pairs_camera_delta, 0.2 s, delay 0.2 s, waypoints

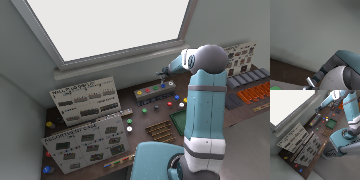R 217 -87 942, -5 61 79, 12 -78 61, 0, tips 15 37 124, 16 56 125, 7 44 65. Base. Camera 910, 0 -58 -82

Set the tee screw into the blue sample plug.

position x=+23 y=+0 z=+12 rotation rx=+2.5 ry=+1.6 rz=+7.4 thumb thumb_x=+1 thumb_y=+6 thumb_z=-1 index index_x=+1 index_y=-7 index_z=-3 middle middle_x=+0 middle_y=+0 middle_z=+0 | base forward=-1 left=+0 turn_left=+0.1
